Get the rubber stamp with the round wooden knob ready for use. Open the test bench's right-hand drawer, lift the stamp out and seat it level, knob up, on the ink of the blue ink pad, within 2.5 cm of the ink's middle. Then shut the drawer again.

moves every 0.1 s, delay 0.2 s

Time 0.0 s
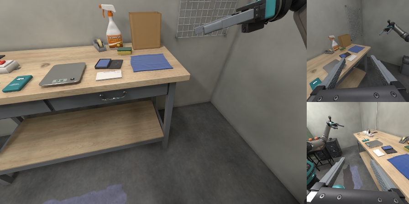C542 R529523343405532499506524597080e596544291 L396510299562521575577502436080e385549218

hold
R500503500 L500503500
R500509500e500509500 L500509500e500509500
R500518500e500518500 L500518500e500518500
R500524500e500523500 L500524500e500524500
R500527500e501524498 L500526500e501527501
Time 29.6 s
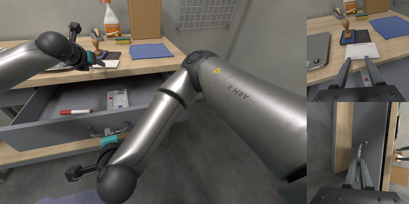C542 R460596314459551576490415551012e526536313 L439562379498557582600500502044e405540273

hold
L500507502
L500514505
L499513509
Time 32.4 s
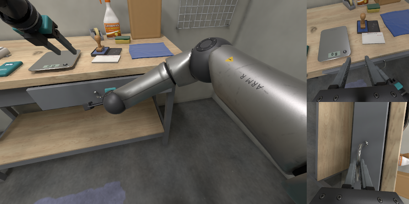C542 R447596369460552575489415552012e529531314 L421543365494574567600500509044e400525268

R494499519
R495499516
R495499515
R495499514501499500525
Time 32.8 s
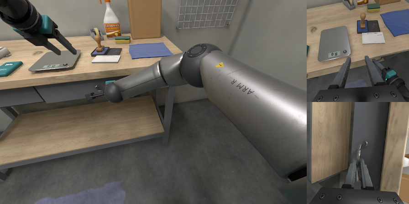C542 R445596378460552575489415552012e525533313 L421543365494574567600500509044e400525268

R497499507
hold
R500500501
hold
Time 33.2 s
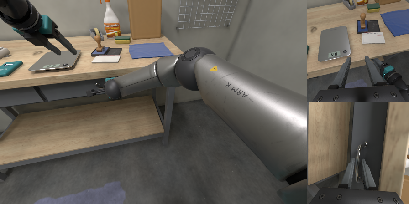C542 R443596382459551575488415551030e523534312 L421543365494574567600500509044e400525268

hold
hold
hold
hold
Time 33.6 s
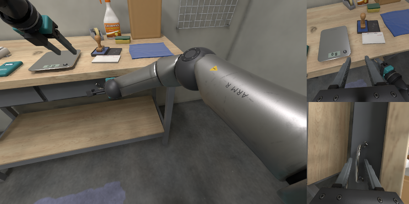C542 R443596382459551575488415551037e523534312 L421543365494574567600500509044e400525268

R505494491e507488502
R511487480
R516480472
R517480469
R515481474
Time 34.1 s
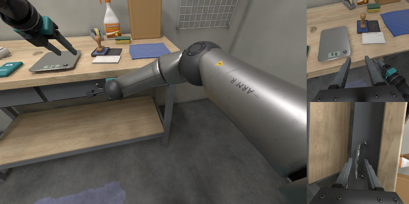C542 R446593376459551575488415551037e530528314 L421544365494574567600500509044e400526268

R511486481
R505493490
hold
hold
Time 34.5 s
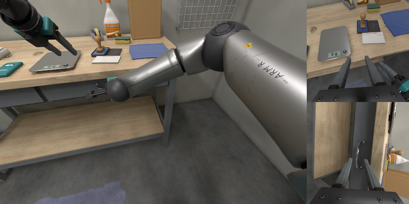C542 R452585366459551575488415551037e536523314 L421544365494574567600500509044e400526268

hold
hold
hold
hold
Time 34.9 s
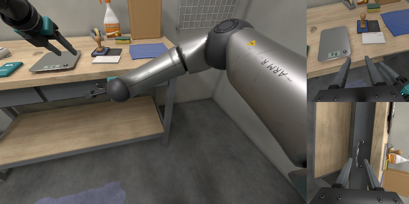C542 R452585366459551575488415551037e536523314 L421544365494574567600500509044e400526268

hold
hold
hold
hold
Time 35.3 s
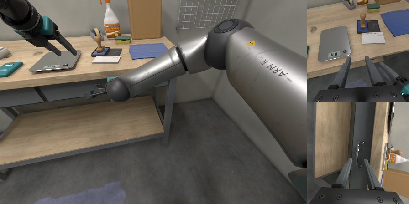C542 R452585366459551575488415551037e536523314 L421544365494574567600500509044e400526268

done
